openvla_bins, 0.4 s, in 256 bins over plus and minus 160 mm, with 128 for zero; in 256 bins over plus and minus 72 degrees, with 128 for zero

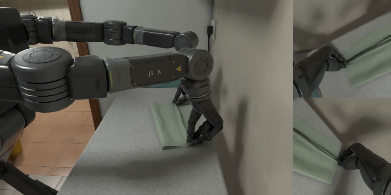R 130 116 575, -36 87 35, 93 30 22, 0, tips 16 39 125, 23 48 125, 8 49 126, -10 43 56, -22 42 51. L 119 13 799, -55 78 30, -83 -47 -30, 0, tips 15 -39 126, 23 -48 125, 8 -49 127, -10 -43 56, -22 -42 51. Camera 1254, -7 -90 -42

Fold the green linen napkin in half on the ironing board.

128 127 128 128 128 128 0 128 127 129 128 128 128 128 129 128 128 128 128 128 128 128 128 127 128 128 128 128 0 128 129 129 128 128 128 128 128 128 128 128 128 128 128 128
